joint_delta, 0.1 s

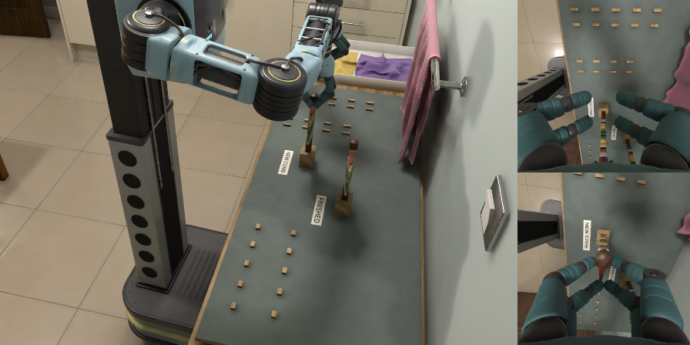R joints 79 9 -87 100 79 -93 81, 367 56 242, 0 0 -100, 99 17 0, 18, tips 18 -17 130, 19 17 130, -19 8 127, -19 -8 127. L joints 68 75 -74 133 -98 90 61, 353 253 248, 0 0 -100, 100 6 0, 26, tips 19 21 109, 19 -21 109, -19 -21 109, -19 21 109. Torso joints 795. Base. Camera 527 -1064 976, -20 73 -66, 96 27 2

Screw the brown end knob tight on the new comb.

R500499499501499500501516t501491500i500509500m500513503r500487503 L500499500500500501501501t500500500i500500500m500500500r500500500 B500500500
